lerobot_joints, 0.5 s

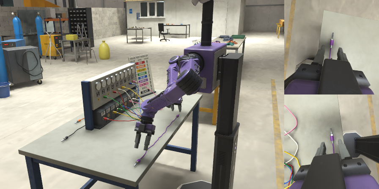R joints 73 10 65 115 25 128 -29, 255 -70 73, 5 -49 -87, -99 -10 0, 43. L joints 85 114 49 134 3 90 -74, 216 512 73, -2 50 -86, 100 4 0, 43. Torso joints 843. Base. Camera -368 1524 729, 47 -83 -30, -87 -49 -2
{"right_j1.pos": 73.1, "right_j2.pos": 9.9, "right_j3.pos": 65.1, "right_j4.pos": 115.0, "right_j5.pos": 25.2, "right_j6.pos": 127.6, "right_j7.pos": -28.8, "right_grip.pos": 45, "left_j1.pos": 84.7, "left_j2.pos": 114.2, "left_j3.pos": 49.0, "left_j4.pos": 134.1, "left_j5.pos": 2.9, "left_j6.pos": 90.3, "left_j7.pos": -74.3, "left_grip.pos": 45, "t1.pos": 843.2, "forward.pos": 0.0, "left.pos": 0.0, "turn_left.pos": 0.0}

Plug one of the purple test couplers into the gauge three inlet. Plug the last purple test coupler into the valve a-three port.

{"right_j1.pos": 70.7, "right_j2.pos": 5.2, "right_j3.pos": 58.7, "right_j4.pos": 105.7, "right_j5.pos": 25.3, "right_j6.pos": 129.5, "right_j7.pos": -29.2, "right_grip.pos": 36, "left_j1.pos": 84.9, "left_j2.pos": 101.6, "left_j3.pos": 40.0, "left_j4.pos": 125.1, "left_j5.pos": -4.4, "left_j6.pos": 92.3, "left_j7.pos": -61.3, "left_grip.pos": 36, "t1.pos": 843.2, "forward.pos": 0.1, "left.pos": 0.0, "turn_left.pos": 0.0}
